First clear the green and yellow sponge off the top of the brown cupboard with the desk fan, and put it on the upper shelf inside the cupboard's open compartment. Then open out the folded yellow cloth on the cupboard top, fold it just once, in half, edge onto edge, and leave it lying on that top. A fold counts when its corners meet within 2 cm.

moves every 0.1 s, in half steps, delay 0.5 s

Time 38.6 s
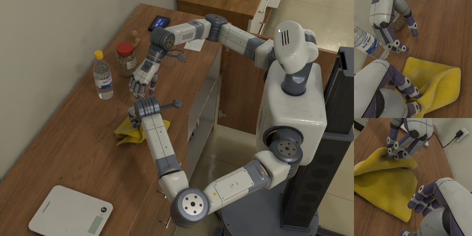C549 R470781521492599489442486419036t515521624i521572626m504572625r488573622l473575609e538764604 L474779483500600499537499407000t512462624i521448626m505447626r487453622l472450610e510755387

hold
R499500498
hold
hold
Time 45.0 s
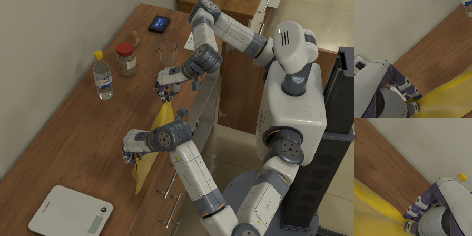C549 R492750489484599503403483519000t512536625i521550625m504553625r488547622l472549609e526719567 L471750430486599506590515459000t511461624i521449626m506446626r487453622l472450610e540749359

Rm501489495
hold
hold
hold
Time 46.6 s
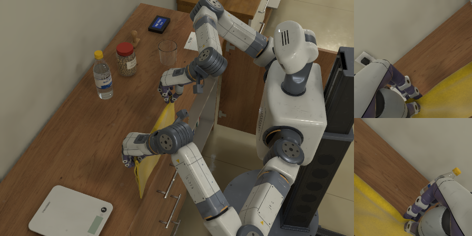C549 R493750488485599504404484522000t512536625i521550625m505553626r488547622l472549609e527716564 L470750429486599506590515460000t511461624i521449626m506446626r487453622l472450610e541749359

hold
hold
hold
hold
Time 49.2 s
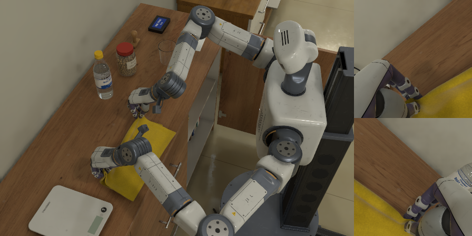C549 R462786501485599505405484529000t512536625i521549625m505553626r488547622l472549609e521734571 L439786443486599506592515465000t510461624i521449626m506446626r487453622l472450610e523759371

hold
hold
hold
hold
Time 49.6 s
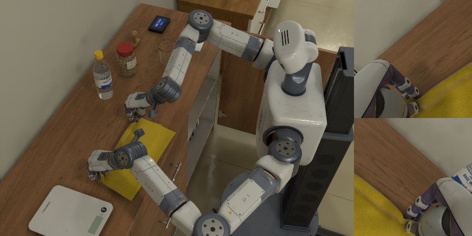C549 R460790502485599505406484529000t512536625i521549625m505553626r488547622l472549609e520736571 L437790444485599506592516465000t510461624i521449626m506446626r487453622l472450610e522760372

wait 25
Rt507536483i498482491m500490495l500501500 L500498500t508468484i498518491m499512494r500499500
R500496500t505521491i500494497m499499498r499509501l497508501 L500496500t507482493i499506497m499502497r499491501l499494501
R500494500t504498498i500513501m499513499r499518501l498521501e503488497 L500494500t505505499i500485501m499487499r499479501l498481501
R500490500t503484500i499521501m500519500r499528501l500523500e503488497 L500492500t505519501i500478500m500482499r499476500l500475500
R498478501t503480500i499524499m500517499r501518499 L499480498t505522501i500479500m500484499r501484499
R500464500m500512500r501511498l501509499 L500466500t502518501i500486499m500489500r501490499
R511446494500500497500t500494500i500507499m500505500l501506499 L506448498500502500500t500507500i500495499m500496500l501496499
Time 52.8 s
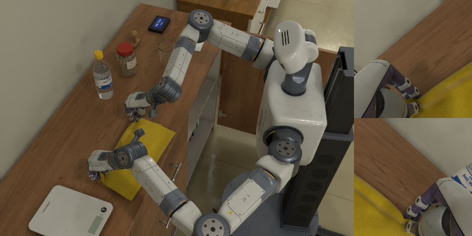C549 R460790502485599505406484529001t512536625i521550625m505553626r487547622l472549609e520736571 L437790444485599506592516465000t510461624i521449626m504446626r487453622l472450610e522760372

R527440480499500496500i500501500 L518440493499502498500t500501500e506472495
R553460464498502494500i500498500l501502500 L543458477498504494500i500501500
R576488450496504493500m500499500 L568484467495506491500
R590510443497504490500i500499500e496490464 L585506458494508489500
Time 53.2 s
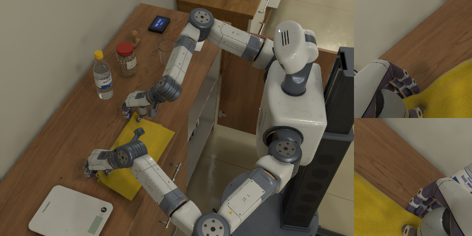C549 R459787502485599505406484529035t515522624i521572626m504572625r487573622l471572610e521734571 L437788444486599506592515465035t515478624i521428626m504428625r487429622l472426610e522759372

R589512444498504488500e496488461 L585512458495510488500
R586512447498502488500e495490460 L582512461497508490500
R578510450497502490500 L573510466497508490500
R563508460498502491500 L558508473496506493500
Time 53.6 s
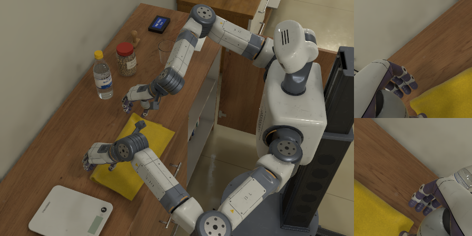C549 R466779498487599504405487530041t515519624i521575625m504575625r487575621l472577609e521729568 L442779441488599505592513463041t515481624i521425625m504426625r487425622l472423609e526756369

R545506473 L539506481498504494500
R523504486500502497500 L521504491
hold
hold
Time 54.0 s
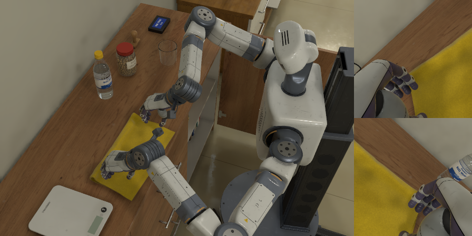C549 R483781487494600502405494532040t515519624i521574625m504574625r487575621l472577609e521727560 L459781433494600502590506458041t515481624i521426625m504426625r487425622l472423609e537756361

hold
R500516500500498503500 L500516500503500503500
R500534500501498504500 L501532502504500507500
R500550503502498506500 L503548500506500511500
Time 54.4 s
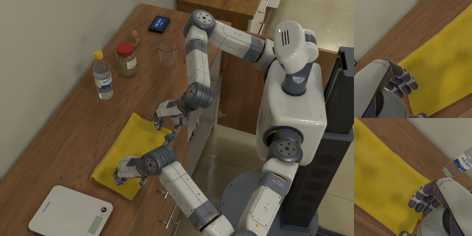C549 R491782483497600501406497533040t515519624i521574625m504574625r487575621l472577609e520727557 L466782430497600501589503455040t515481624i521426625m504426625r487425622l472423609e541757358

R500550503502498506500 L504550502505500512500
R501544502501498504500 L503544500505500509500
R502532499e498506494 L501532502
R500518500e499504498 L500516500
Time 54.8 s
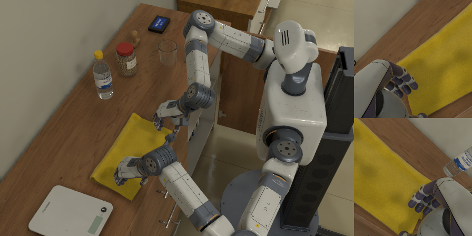C549 R491783483496600501406496533040t515519624i521574625m504574625r487575621l472577609e519729557 L466783430496600502589504456040t515481624i521426625m504426625r487425622l472423609e543758357

hold
hold
hold
R496502501t500505500i500496500m500495500r500496500l500495500 L497504500t500496500i500505500m500505500r500505500l500505500
